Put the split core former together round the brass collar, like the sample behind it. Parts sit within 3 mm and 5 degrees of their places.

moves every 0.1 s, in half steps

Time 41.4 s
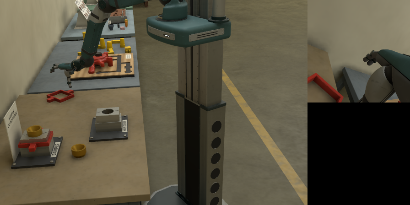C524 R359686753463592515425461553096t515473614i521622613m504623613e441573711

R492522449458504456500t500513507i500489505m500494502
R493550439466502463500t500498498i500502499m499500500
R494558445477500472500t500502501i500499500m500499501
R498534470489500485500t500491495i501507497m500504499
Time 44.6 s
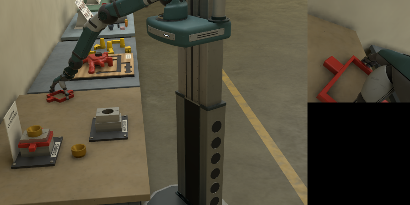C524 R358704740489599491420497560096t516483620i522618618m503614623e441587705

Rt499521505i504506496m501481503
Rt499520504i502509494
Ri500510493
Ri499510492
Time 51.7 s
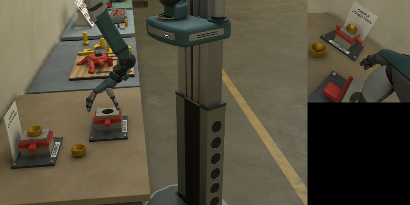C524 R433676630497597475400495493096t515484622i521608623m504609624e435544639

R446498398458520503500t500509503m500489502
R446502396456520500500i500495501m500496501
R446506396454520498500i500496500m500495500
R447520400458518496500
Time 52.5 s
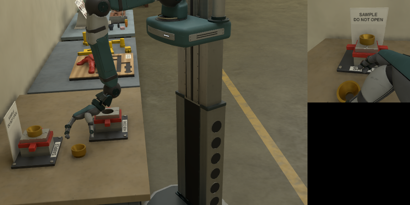C524 R414690592490574434401500515089t515495625i521599625m504599625e442562622

hold
R500502503i500499500
Ri500499500
hold
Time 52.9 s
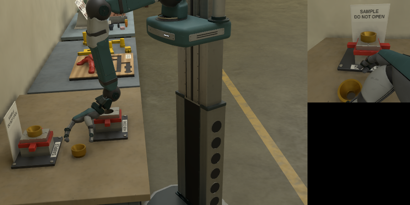C524 R413691591490574434401500515089t515495624i521599625m504599625e442566621

hold
R500520493500498500500t500506500i500495500m500494500
R497538485
R497542482500496500500t500504500i500498500m500499500
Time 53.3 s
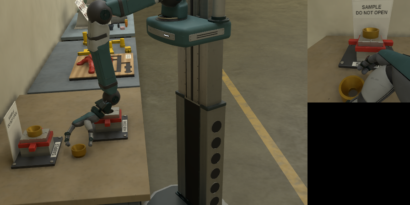C524 R413696589491574434401500513079t515500624i521594625m504594625e443570621

R497532485t500513501i500492501m500496500
R500518493t499500500i500499500m500499500
Rt500498500
R498500501
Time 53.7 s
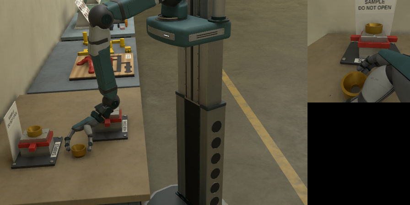C524 R413699588492574434401500512076t515502625i521592626m504593625e444574620

hold
Rt500506500i500494500m500494500
Rt500512500i500488500m500488500
Ri500488500m500488500
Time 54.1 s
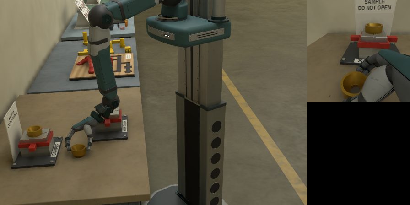C524 R413699588492574434401500513061t515508625i521585625m504585625e444574620

Rt500511500i500489500m500489500
Rt500502500i500499500m500499500
Rt501512499i500494499m500498499
Rt501522497i500488499m500495499
Rt501526496i500484498m500493499
R500500500t501527495i499482497m500489498
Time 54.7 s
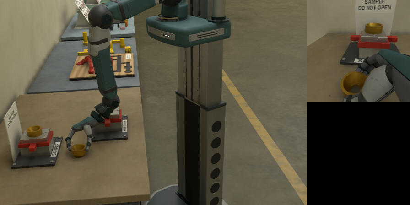C524 R413699588492574434401500513053t515513624i521581625m504581625e444574620

Ri499481497
Rt502527495
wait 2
R501466502
R501428502
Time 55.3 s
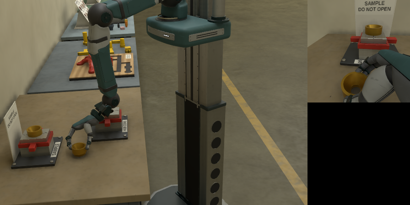C524 R413695588492574434401500513053t514513625i521580625m504581625e444572620

R497390500
R502376506
R513380528500504500500
R528400556500508500500
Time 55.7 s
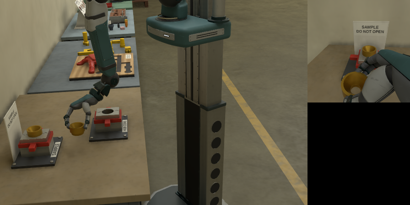C524 R414672592491575434401500514053t514513625i521580625m504581625e443550621

R542438585500512500500
R554472604500516500500
R558494614498518501500
R557500617498522501500
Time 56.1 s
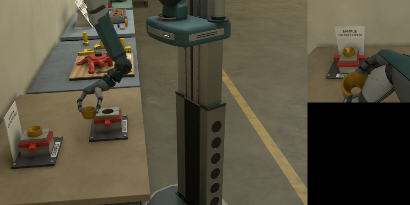C524 R425667613483574436403500525053t514513625i521580625m504581625e440544629

R556502618500524500500
R557508617500526500500
R555526610500528500500
R549542598500528500500
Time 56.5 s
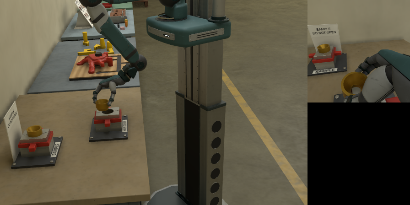C524 R436670636471574440410500543053t514513625i521580625m504581625e432556642

R530534562500518500500
R513514525
hold
R500498500t505528494
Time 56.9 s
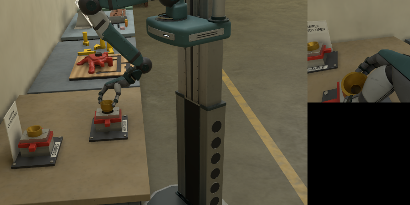C524 R438673641468574441412500548053t514513625i521580625m504581625e431565649

hold
hold
R498506501500500497500
R498512501
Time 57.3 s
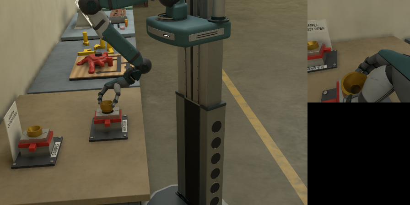C524 R438675641469575442412501548053t516513624i521580625m504581625e431565649

R498516501502500499500t503527495i499482497
R501516502
R501518502t502526495i500483497
R500516500
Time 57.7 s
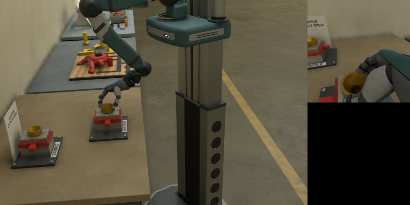C524 R438679642469575442412500548053t515513624i521580625m504580625e431568649

R500510500t502525496i500484498m501491499
Rt502524496
Ri499485498m500492499
hold
R500498500500500500500
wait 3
R501498502
hold
R500498500
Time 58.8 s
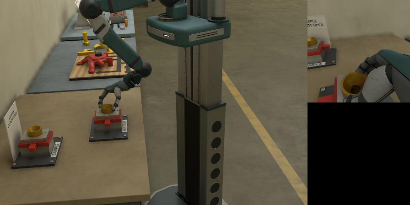C524 R438679642469575442412500548053t515512624i521580625m504580625e431569650

hold
R501498502
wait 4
R499502498t501514498i500492499m500495499
R500502497499500498500t500501500i500499500m500499500
Rt500498500i500502500m500502500
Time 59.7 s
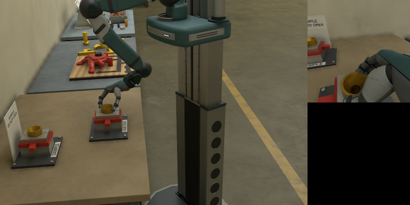C524 R438679642469575442412500548054t515511624i521580625m504580625e431569650

R500500497t500496500i500504500m500504500
Rt500492500i500509500m500510500
R500496500t500492500i500510500m500512500
R502482506500502500500t500495500i500506500m500511500
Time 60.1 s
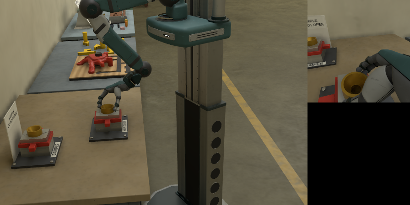C524 R438679642469575442412501548070t515504624i521589626m504589625e431569649

R508464514500504500500t500499500i500501500m500504500
R514446522500506500500m500498500
R513434528500510500500t500501500
R501430532500512500500
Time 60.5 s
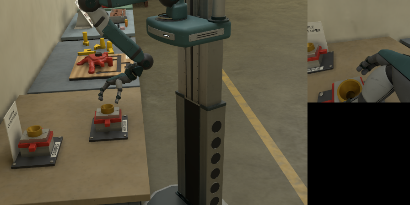C524 R440669646467576444414501552073t515503624i521590626m504591625e430561653

R485434533500514500500
R457446536500516500500
R435454543500518500500
R426456554500520500500
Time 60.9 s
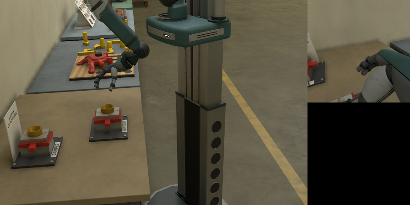C524 R433657653461576447421501561072t515503624i521590626m504591625e430545662

R430456563500522500500
R440456573500524500500
R449456579501524502500
R458456585501524502500
